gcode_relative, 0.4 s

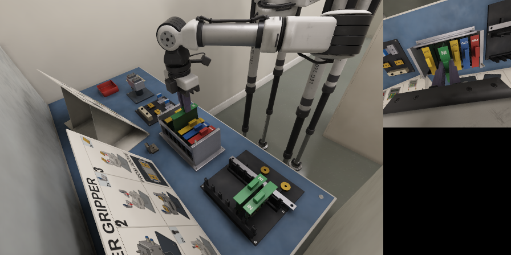R 680 1 166, 0 0 -100, 2 100 0, 11. Base. Camera 940 423 535, -39 -62 -68, -77 62 -12

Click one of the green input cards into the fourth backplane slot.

G91 G1 X0.5 Y0.0 Z-10.4 A0.0 B0.0 C0.0 S0.0
